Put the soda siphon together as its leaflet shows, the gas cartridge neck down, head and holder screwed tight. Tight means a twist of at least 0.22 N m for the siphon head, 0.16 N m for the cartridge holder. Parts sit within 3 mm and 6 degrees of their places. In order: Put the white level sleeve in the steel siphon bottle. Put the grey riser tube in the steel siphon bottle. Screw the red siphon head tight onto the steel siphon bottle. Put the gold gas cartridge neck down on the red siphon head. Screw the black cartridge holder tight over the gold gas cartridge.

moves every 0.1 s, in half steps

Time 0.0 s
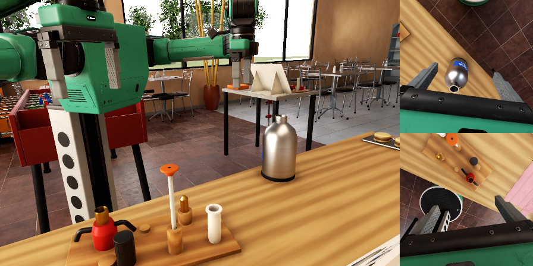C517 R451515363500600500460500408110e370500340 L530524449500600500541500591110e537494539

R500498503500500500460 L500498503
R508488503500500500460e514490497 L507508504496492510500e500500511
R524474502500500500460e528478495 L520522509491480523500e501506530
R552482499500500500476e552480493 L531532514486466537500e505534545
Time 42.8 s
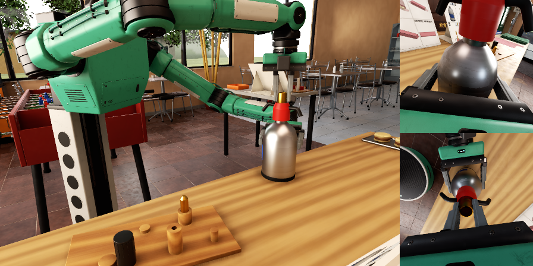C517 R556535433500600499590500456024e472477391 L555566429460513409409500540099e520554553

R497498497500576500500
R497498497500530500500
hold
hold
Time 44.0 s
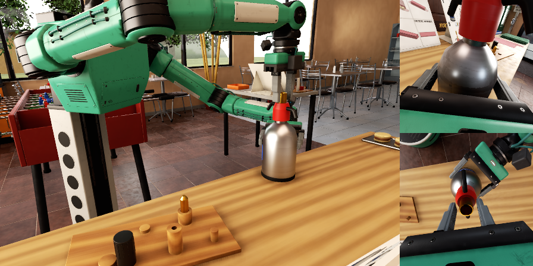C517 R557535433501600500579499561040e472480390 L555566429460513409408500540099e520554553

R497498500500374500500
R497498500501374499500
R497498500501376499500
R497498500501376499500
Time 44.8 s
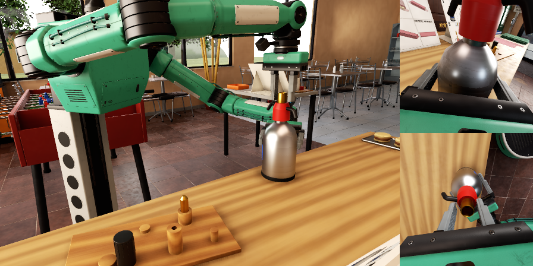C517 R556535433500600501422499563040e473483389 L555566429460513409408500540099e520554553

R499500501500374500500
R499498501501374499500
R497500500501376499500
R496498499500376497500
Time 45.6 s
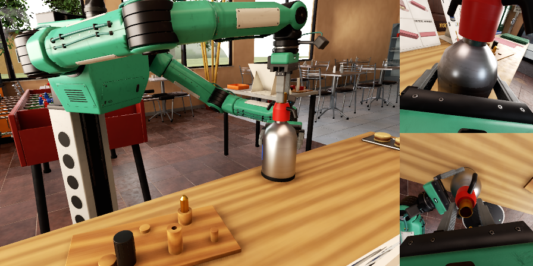C517 R556535433499600500456500410040e473486390 L555566429460513409408500540099e520554553

R497498500501376499500
R497498500500384500500
R499498499499426499500
hold
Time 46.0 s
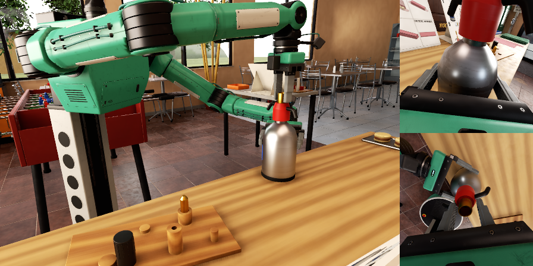C517 R556535433500600500530500405040e473487390 L555566429460513409408500540099e520554553

R497500500500496500500
R497500500500500500500
hold
R497498500500500500460
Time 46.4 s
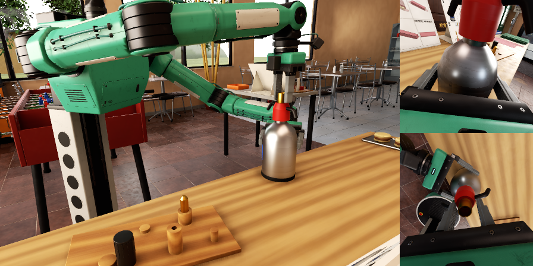C517 R556535432500600500532500405040e473487389 L555566429460513409408500540099e520554553

hold
hold
hold
R500498497500508500500
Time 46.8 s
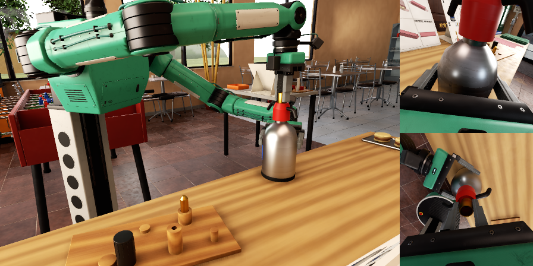C517 R556535433499600500532500405025e473487390 L555566429460513409408500540099e520554553

R497498497500550500500
R497498497500596500500
R496498499500622500500
R496498499500626500500
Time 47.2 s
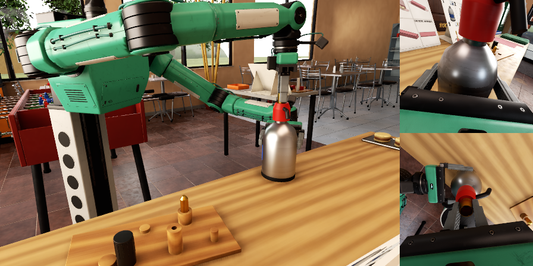C517 R556535433500600500476500403025e473487389 L555566428460513409408500540099e520554553

R496498499500624500500e499490501
R496498499500624500500
R497498500500626500500
R497498500500626500500
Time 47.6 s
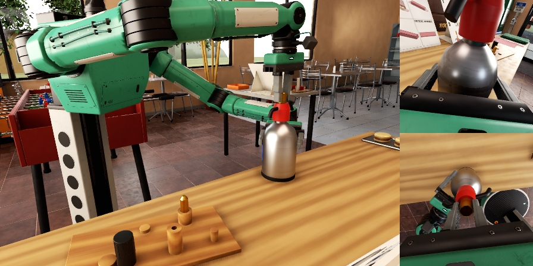C517 R556535433500600500410500457025e473485389 L555566429460513409408500540099e520555553

R497498500501626501500
R496498501501626501500
R496498501500626500500
R496498501500626500500
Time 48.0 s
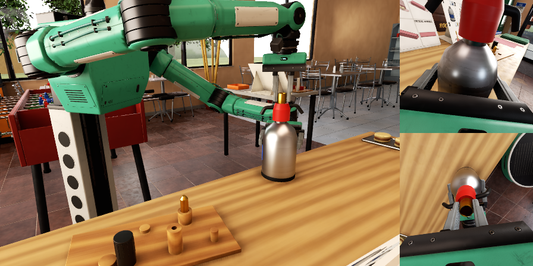C517 R556535433501600500410500544025e473484389 L555566429460513409408500540099e520555553

R497498500501626501500
R499498501501628501500
R499498501501624501500
R499498501501624501500
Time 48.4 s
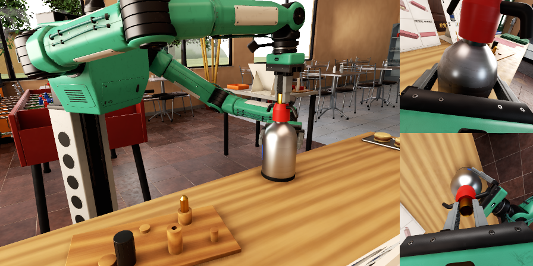C517 R557536433501600500479500598025e473483389 L555566429460513409408500540099e520555553

R499498501501624501500
R499498501501626501500
R499498501501622501500
R499498501501624501500
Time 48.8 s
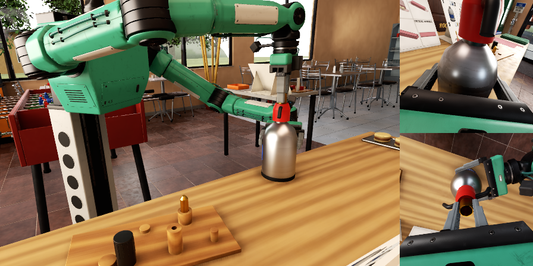C517 R557536433501600499563500578025e473481390 L555566429460513409409500540099e520555553

R500498500501626501500
R500498500501626501500e504490510
R499498499500626500500
R499498499500626500500
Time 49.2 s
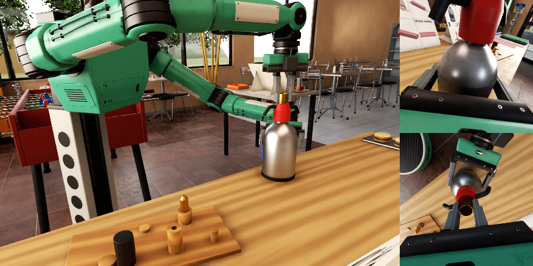C517 R557536433500600499600500498025e473479391 L555566429460513409409500540099e520554553

R499498499500624500500
R499498499500616500500
R499498499500576500500 L496500501
hold
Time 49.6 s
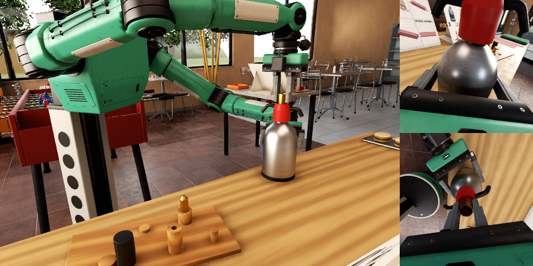C517 R557536433500600500572500430024e473477391 L555566429460513409408500540099e520554553

hold
hold
R499498499500452500516
R500496497499404499500
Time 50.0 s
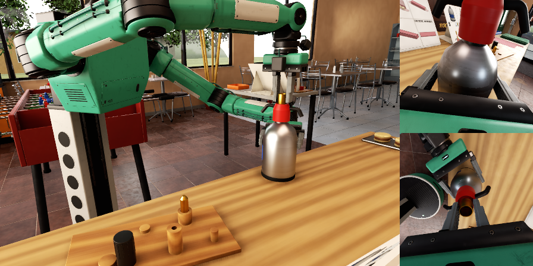C517 R557536433500600500578500438039e473477391 L555566429460514409408500540099e520554553

R499498499501382499500
R497498500501382499500
R496498499499380499500
R497498500499380499500
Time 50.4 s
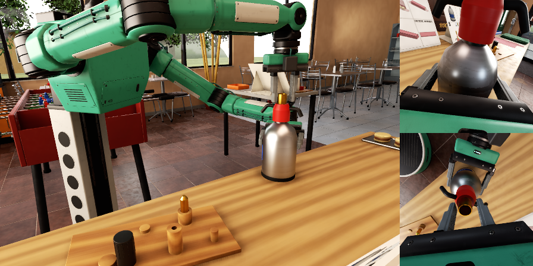C517 R557536433500600500598500518040e473480390 L555566429460514409408500540099e520554553

R497498500499380499500
R497498500500382500500
R497498500500380500500
R499498501500380500500
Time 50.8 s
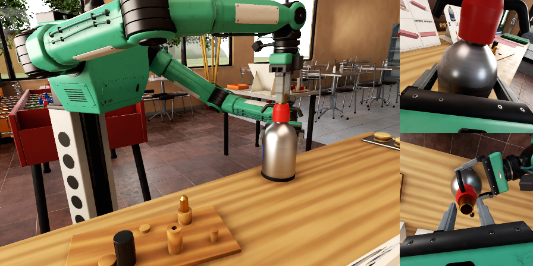C517 R557535433501600500550500587040e473482390 L555566429460514409408500540099e520554553

R499498501500382497500
R499498501501380499500
R497500500500380500500
R497498500499386499500
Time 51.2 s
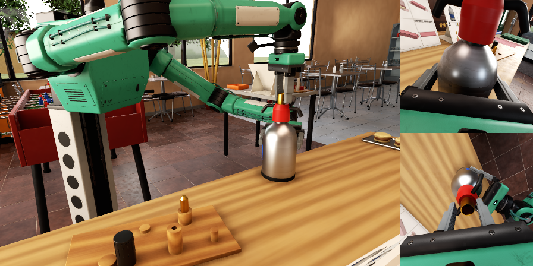C517 R557536433501600500468500595040e473484390 L555566429460514409408500540099e520554553

R497498500499428499500
R497498500500472500500
hold
R497498500
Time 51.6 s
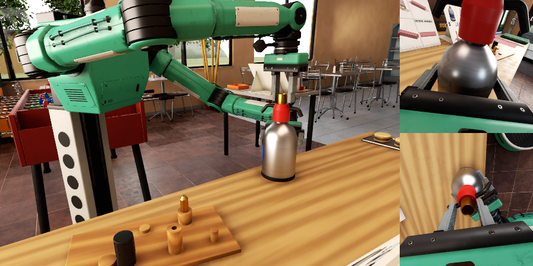C517 R557536433501600500439500579040e473484389 L555566429460514409408500540099e520554553

hold
hold
hold
R496498499
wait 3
R499498501500500500460
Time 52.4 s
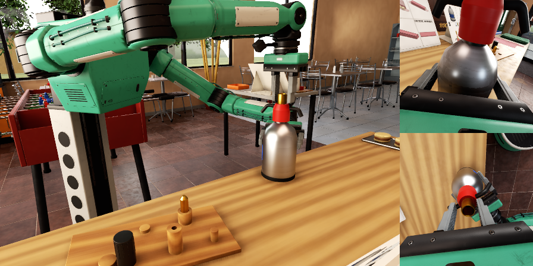C517 R557536432501600500439500580040e473484389 L555566429460514409408500540099e520554553

hold
hold
hold
hold
hold
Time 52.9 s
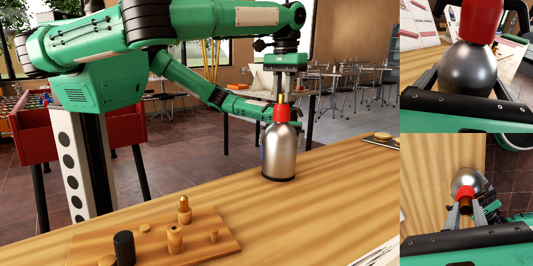C517 R557535433500600500439500579024e473484389 L555566429460514409408500540099e520554553

R497498497500526500500
R497498497500570500500e501494504
R497498497500604500500
R496498499500618500500
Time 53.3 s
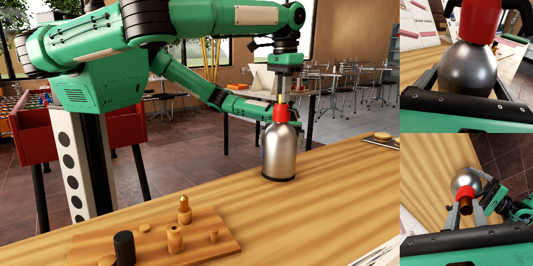C517 R556536433501600500487500599024e473483389 L555566429460514409408500540099e520554553

R496498499500620500500
R496498499500620500500
R494498500500620500500
R496498501500620500500
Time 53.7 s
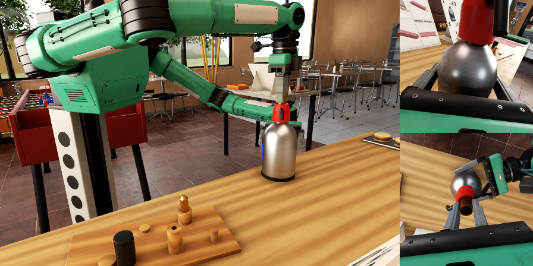C517 R556536433501600500566500575024e472481389 L555566429460514409408500540099e520554553

R496498501500608500500
R496498501501586501500
R496498501501564501500
R496498501500548500500
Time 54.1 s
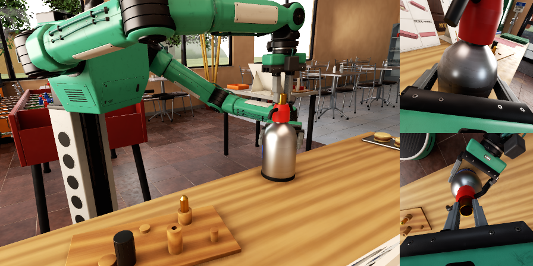C517 R556536433501600500595500532024e472480390 L555566429460513409409500541099e520554553

R497498503500534500500
hold
R497498500
hold
hold
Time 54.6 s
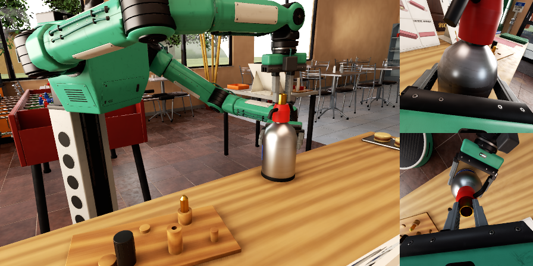C517 R556536433500600499598500518025e473480390 L555566429459513410409500541099e520554553

R497498500500502500523
hold
hold
hold
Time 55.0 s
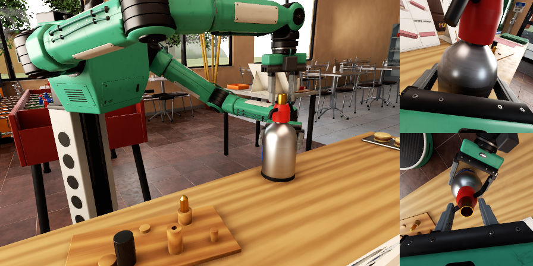C517 R556536433500600499598500517048e473480390 L555566429460513410409500541099e520554553

hold
hold
R497470500500500500490
R494444497
R476434481500498500500e483464486
